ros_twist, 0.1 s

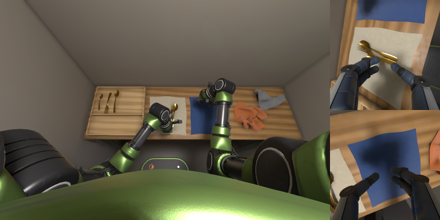R 500 -262 110, 9 -20 -98, -18 -97 18, 25, tips 0 -21 145, 12 21 147, -12 21 147. L 383 -36 84, 42 -24 -87, -91 -12 -40, 25, tips 0 21 145, 12 -20 146, -12 -20 146. Base. Head 0 66. Camera 93 -1 916, 41 0 -91, 0 -100 0

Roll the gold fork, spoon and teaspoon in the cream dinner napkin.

right_twist: {linear: {x: 0.038, y: 0.060, z: -0.020}, angular: {x: 0.11, y: 0.08, z: 0.10}}
right_gripper: {position: 0.026}
right_thumb: {thumb_x: 0.000, thumb_y: 0.000, thumb_z: 0.000}
right_index: {index_x: 0.000, index_y: 0.000, index_z: 0.000}
right_middle: {middle_x: 0.000, middle_y: 0.000, middle_z: 0.000}
left_twist: {linear: {x: 0.019, y: -0.019, z: -0.024}, angular: {x: -0.05, y: 0.11, z: 0.64}}
left_gripper: {position: 0.026}
left_thumb: {thumb_x: 0.000, thumb_y: 0.000, thumb_z: 0.000}
left_index: {index_x: 0.000, index_y: 0.000, index_z: 0.000}
left_middle: {middle_x: 0.000, middle_y: 0.000, middle_z: 0.000}
cmd_vel: {linear: {x: 0.000, y: 0.000}, angular: {z: 0.00}}
head: {pan: 0.00, tilt: 0.00}
